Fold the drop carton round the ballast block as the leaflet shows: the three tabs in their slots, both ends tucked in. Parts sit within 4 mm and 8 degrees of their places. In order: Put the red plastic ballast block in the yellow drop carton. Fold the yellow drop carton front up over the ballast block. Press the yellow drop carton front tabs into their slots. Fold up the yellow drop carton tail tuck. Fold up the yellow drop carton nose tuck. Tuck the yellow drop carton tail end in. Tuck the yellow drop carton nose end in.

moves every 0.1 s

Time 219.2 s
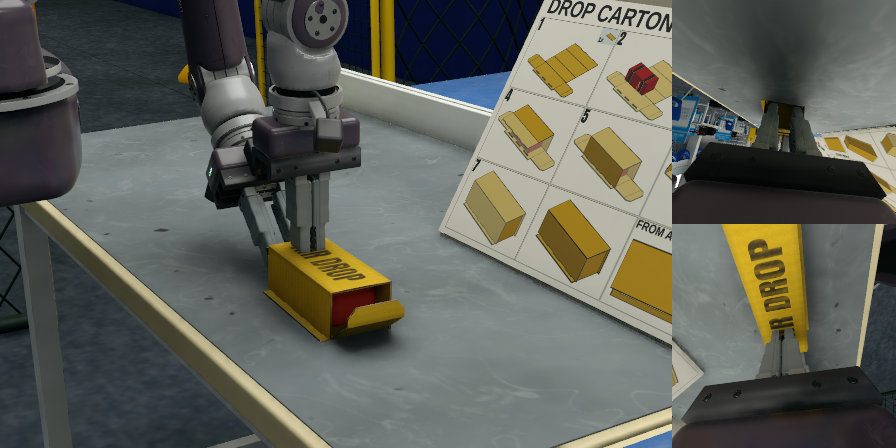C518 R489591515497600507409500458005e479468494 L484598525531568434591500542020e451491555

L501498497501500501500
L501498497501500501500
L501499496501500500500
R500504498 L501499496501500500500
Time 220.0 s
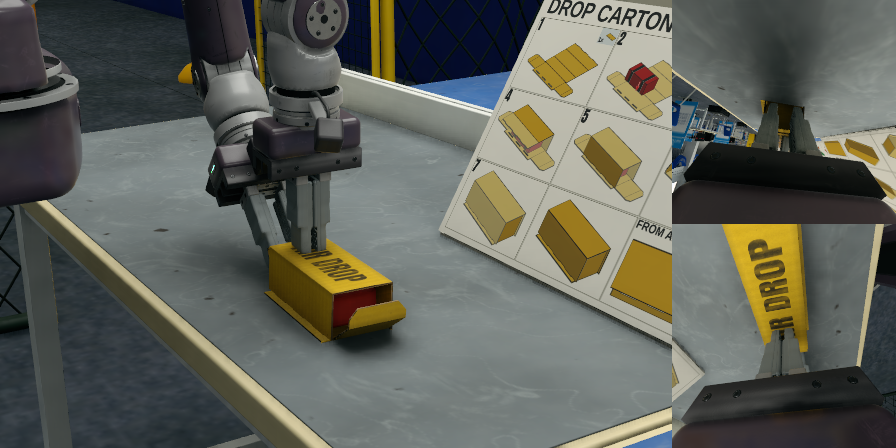C518 R490591515497600506409500458005e479468494 L484598524529572437590500543020e451489552

L502498494
L503498493500500500500
hold
hold
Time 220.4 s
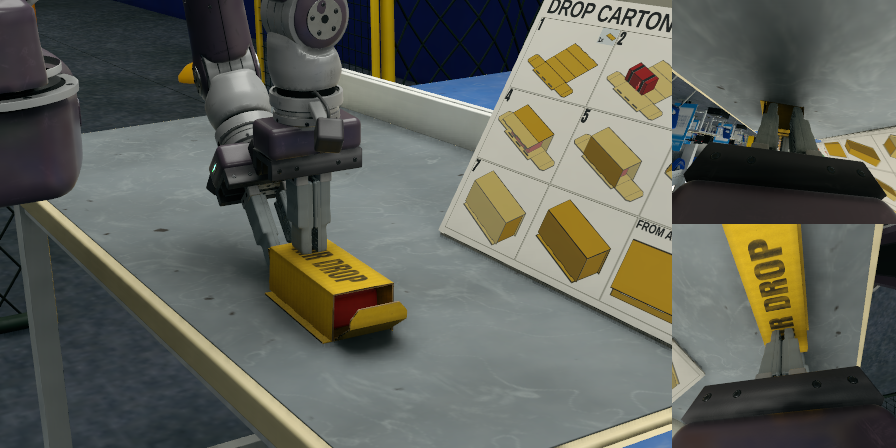C518 R490591514498600506409500458005e479468494 L484598524529573438590500543020e452489551

L502498494
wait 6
L501498495
L501498496
L501499497
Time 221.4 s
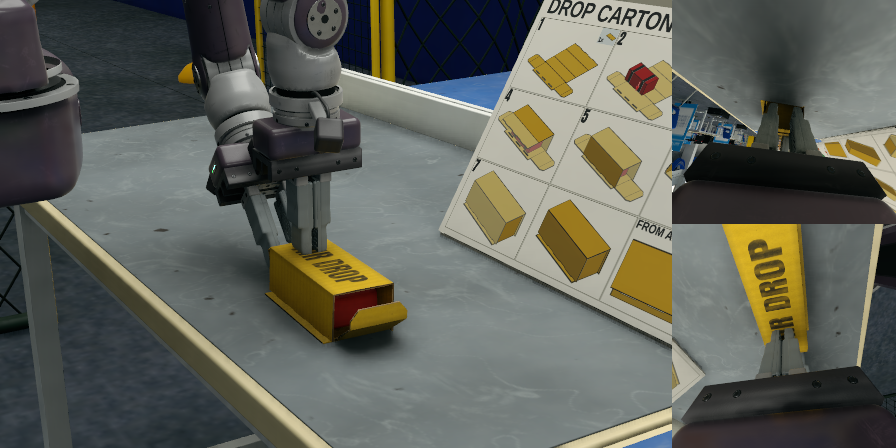C518 R490591514498600506409501458005e479468494 L484598523529573438590500543020e451489551

hold
R499501502
R499498502 L501498498500500500500
R499496502
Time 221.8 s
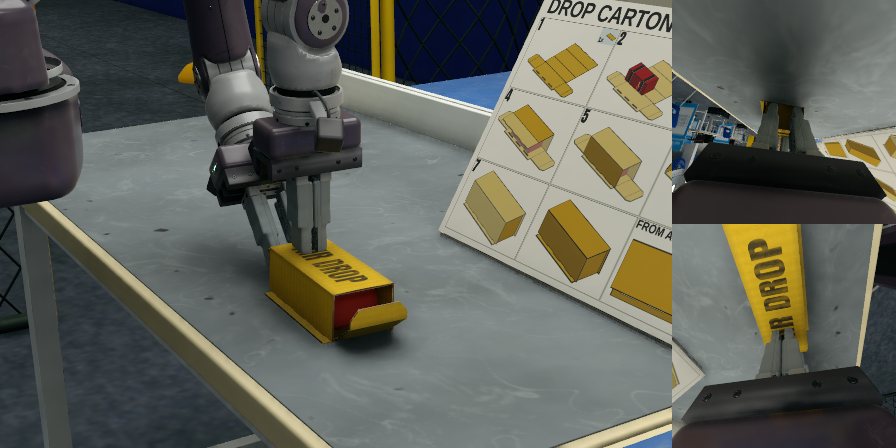C518 R490591514497600506409500458005e479467494 L485598523529573438591500543020e452489551

R500493501 L499499498501500500500
R501493496 L498499499502500501500
R502496491500500500504 L499498499504500501500
R505498485499500500500 L500498500505500501500
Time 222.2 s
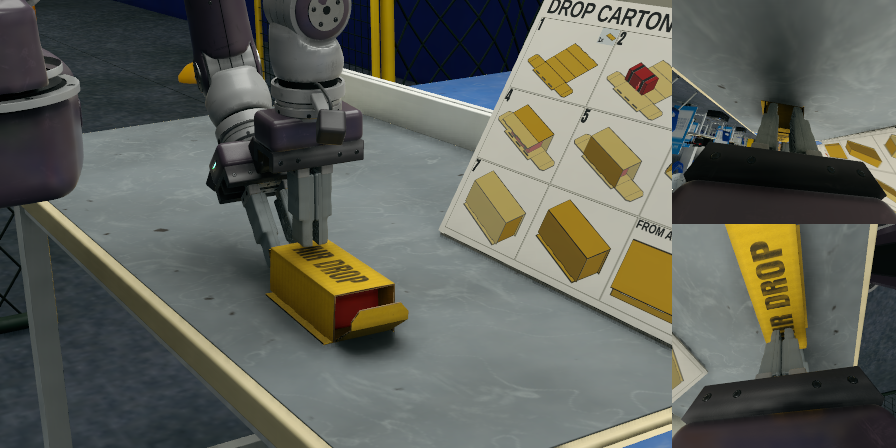C518 R490589513497600506409500458005e479465492 L484597523528575441590500543020e452487550

R508498481498500499507 L500498500504500502500
R510498476498500499500 L499498500504500502500
R510498472498500499504 L499498499505500502500
R510499471498500499500 L499498499505500502500
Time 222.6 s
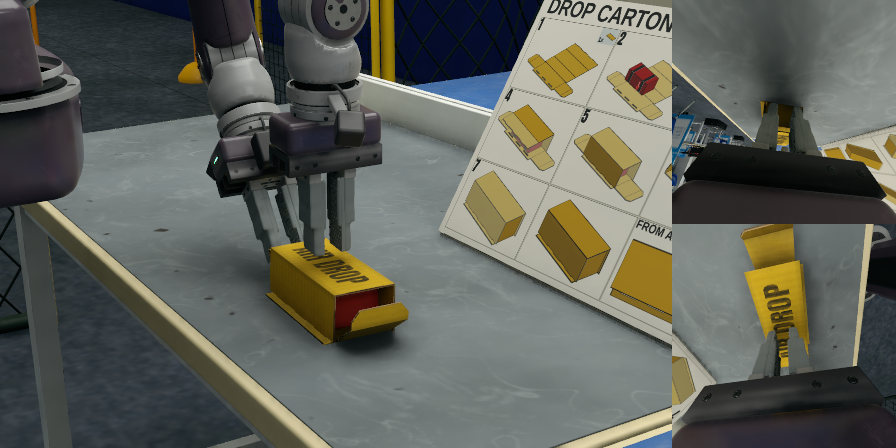C518 R495588504498600504409500458016e483464487 L484597524526580446590500543020e452484547

R510500472498500499504 L499498500504500502500
R509500474498500499500 L499498500504500502500
R508500478497500499504 L499498500505500502500
R507500482497500499500 L499498500505500502500
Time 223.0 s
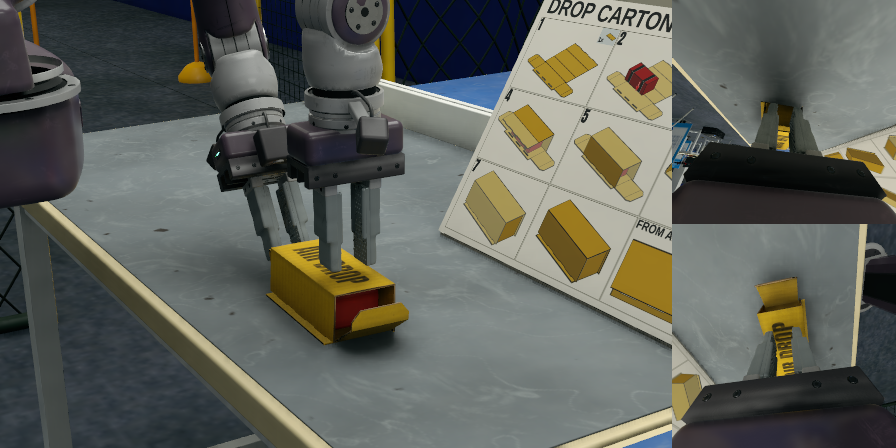C518 R500588493499600501410500457024e488463481 L484596524523584452590500543020e452481545

R506500484498500499504 L499499500505500502500
R505500486498500499500 L500499500505501502500
R505500487498500499504 L500498500505501502500
R504500488498500499500 L499498500504500502500
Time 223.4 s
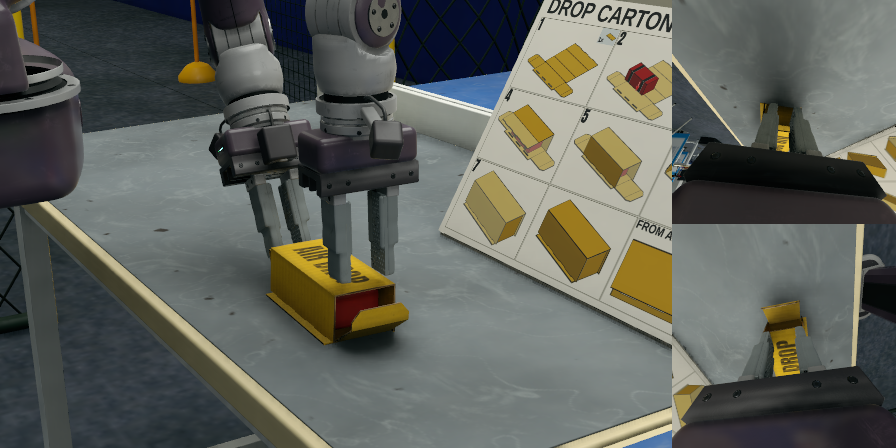C518 R503589487500600498410500457032e490463478 L484596524520588458591500542020e453479542

R504500489498500499500 L498499499503500502500
R504500492498500499500 L499499500502500501500
R503501495
R501502498 L499499499501500500500
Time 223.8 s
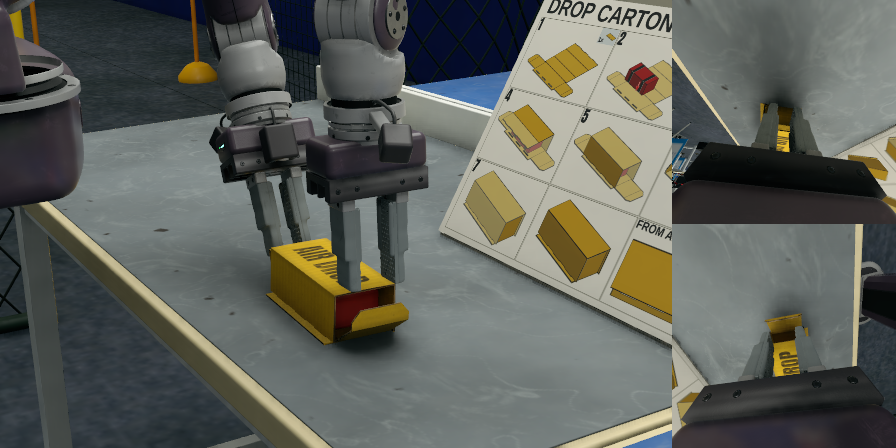C518 R504589483501600496410499457032e492464477 L484596524518590461591500542020e453477541

R500502499500500499505
R499502499
R499503500
R499505500500500500497
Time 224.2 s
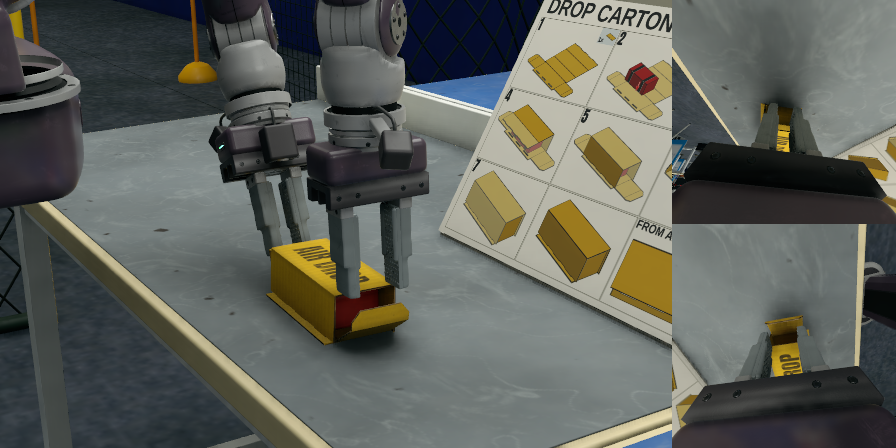C518 R505591483502600496410500457037e492465477 L484595524518590461591500542020e453477540

R499505499
R499506499501500500500
R500508500
R500508500500500501500
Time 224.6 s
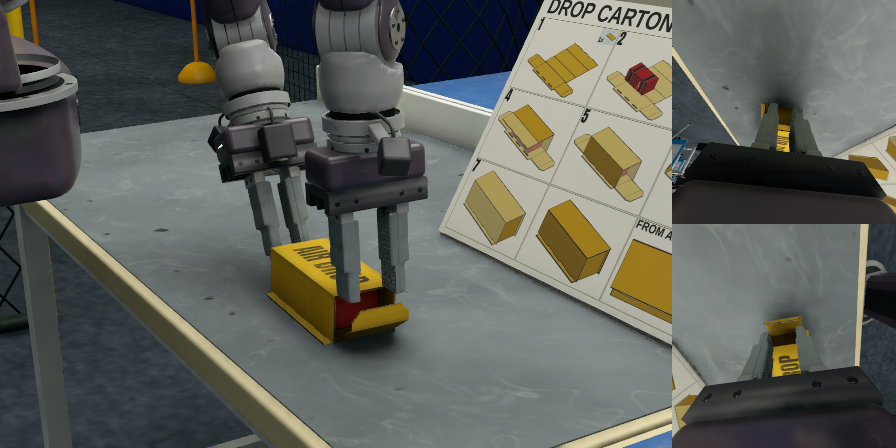C518 R504592483502600497410501457034e493466477 L484595524518590461591500542020e453477540

hold
hold
hold
hold
